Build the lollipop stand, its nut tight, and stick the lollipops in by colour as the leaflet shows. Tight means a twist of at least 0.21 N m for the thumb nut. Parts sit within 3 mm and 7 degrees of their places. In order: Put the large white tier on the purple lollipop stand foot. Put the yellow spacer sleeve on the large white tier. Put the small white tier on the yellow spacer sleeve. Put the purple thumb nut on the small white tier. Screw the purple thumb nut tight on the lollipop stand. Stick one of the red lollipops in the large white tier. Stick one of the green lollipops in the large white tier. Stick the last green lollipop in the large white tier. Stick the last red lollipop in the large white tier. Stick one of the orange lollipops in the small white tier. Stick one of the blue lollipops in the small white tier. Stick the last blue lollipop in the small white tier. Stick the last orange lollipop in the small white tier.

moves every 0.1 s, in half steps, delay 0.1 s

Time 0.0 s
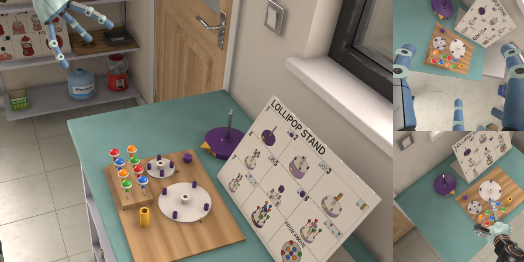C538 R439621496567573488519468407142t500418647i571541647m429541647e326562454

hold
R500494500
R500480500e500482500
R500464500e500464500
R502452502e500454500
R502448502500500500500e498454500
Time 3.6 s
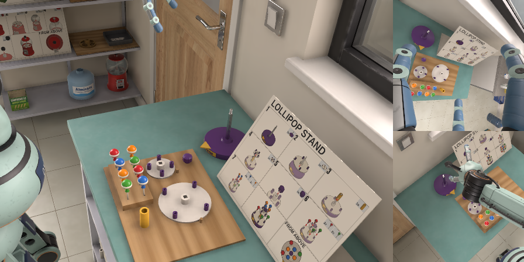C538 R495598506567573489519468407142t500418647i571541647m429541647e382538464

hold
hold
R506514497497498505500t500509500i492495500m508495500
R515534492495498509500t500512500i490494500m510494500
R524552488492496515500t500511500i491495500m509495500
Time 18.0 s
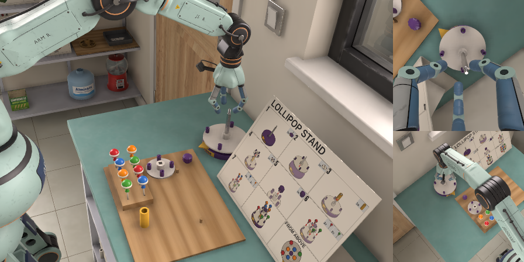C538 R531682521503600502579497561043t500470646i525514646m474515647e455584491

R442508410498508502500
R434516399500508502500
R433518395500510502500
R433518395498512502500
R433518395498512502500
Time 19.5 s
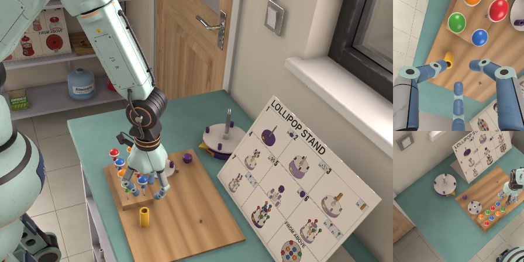C538 R480696442500600501593499538043t500470646i525514646m474515647e436558453

R484528474
R495524491
hold
R500502500
hold
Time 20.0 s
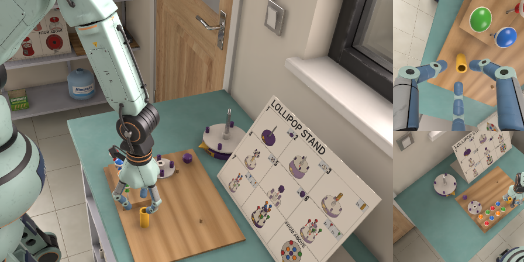C538 R477700438500600500593500537043t500470646i525514646m474515647e438560451

hold
R508516501
R516532502
R514544500
R506546499
R500538500500500500500
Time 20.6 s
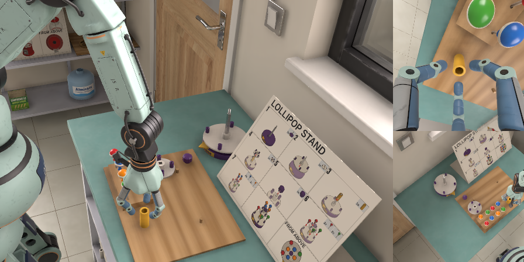C538 R480708438500600500593500537043t500470646i525514646m474515647e445567449

R500526500
R500514500
hold
hold
hold
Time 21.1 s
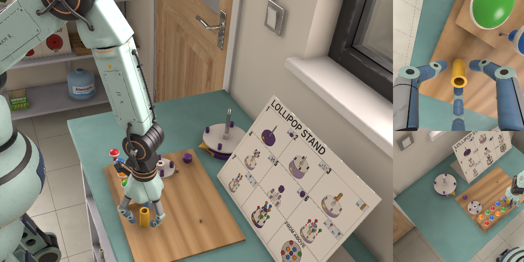C538 R480712438500600500593500537043t500470646i525514646m474515647e448569449

Rt500511500i490495500m511494499
Rm511494499
Rt500512500i490494500m511494500
Rt500503499i496497498m504497498
Rt500510495i486492493m513492493
Rt500519489i476486483m524486483
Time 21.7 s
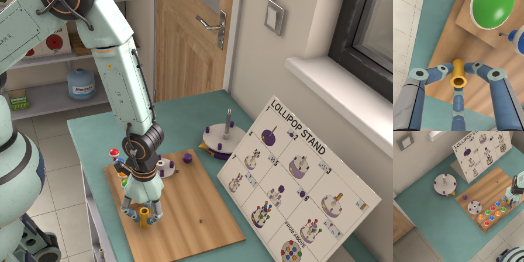C538 R480712438500600500593500537020t500481646i516509646m484509646e448569449

Rt500524486i470483478m529484478
Ri471484479
R500490500
R500474500m529485479
R505458509
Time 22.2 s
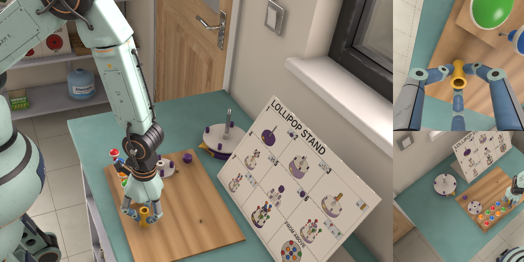C538 R480711438500600500593500537016t500484645i514508645m486508645e446567449

R514446528500502500500
R532442552500508500500
R548450576500512502500
R559456594500514502500
R564462602500516500500
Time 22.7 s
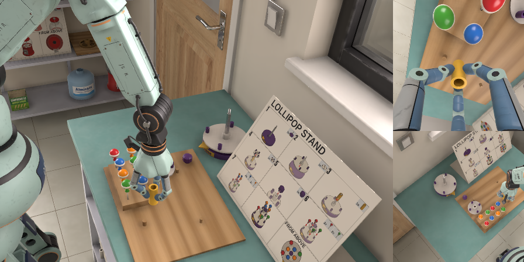C538 R488697452500600500595500530016t500484645i515508645m486508645e441561460

R566464603500518500500
R566466603502520500500
R567466605502522500500
R565466605502522500500
R564466603502522498500
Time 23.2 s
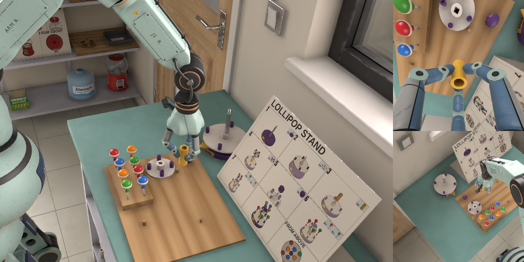C538 R506687480499600499599501512016t500484645i515508645m486508645e444565474

R564466603502522498500
R564466602500520500500
R566466601500518500500
R563468598502516500500
R556472591502514498500
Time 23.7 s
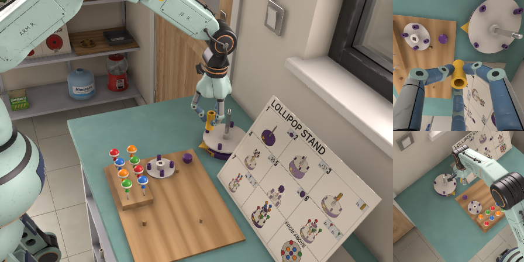C538 R524677508499600499600501493016t500484645i515508645m486508645e451577487

R548478578502510498500
R540484565502508498500
R530496548t500521488i471486479m529486479
R518510528
R510514513
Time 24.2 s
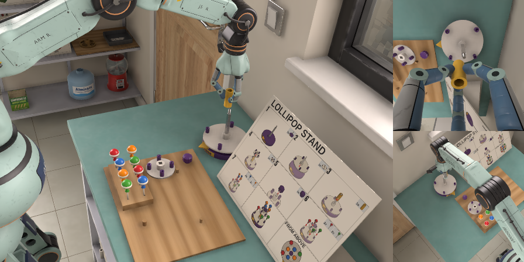C538 R535673526500600500599500485016t500485645i515508645m486508645e457591494

hold
hold
hold
R500502500
R500508500
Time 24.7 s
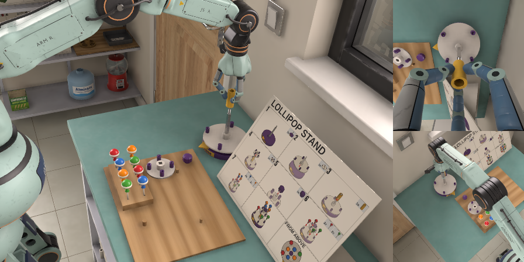C538 R536675527500600500599500485016t500485645i515508645m486508645e458592495

R500512502500500498500
R500512502
R500510502
R502510500
R502510500
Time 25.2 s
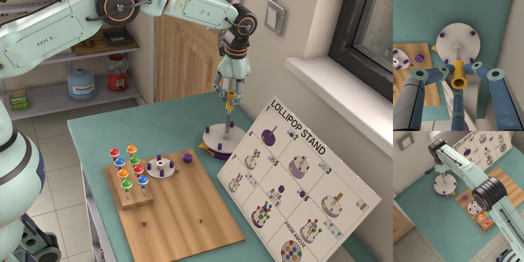C538 R536678527501600500599499485016t500485645i515508645m486508645e458593495

R500512500
R498512500
R500510500
R500510500i470486479m530486479
R500512500
